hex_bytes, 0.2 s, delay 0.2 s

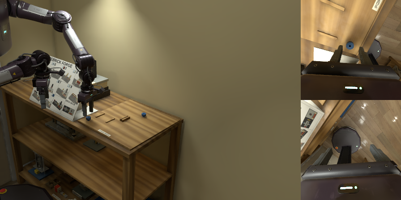R -469 589 1231, 0 100 0, 21 0 -98, 110. L -298 713 1378, 0 100 0, -41 0 -91, 47. Base. Camera 776, 2 41 91, 100 -6 0

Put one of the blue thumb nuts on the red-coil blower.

8008008008008008000007FC7ED80C80080080092E800800800
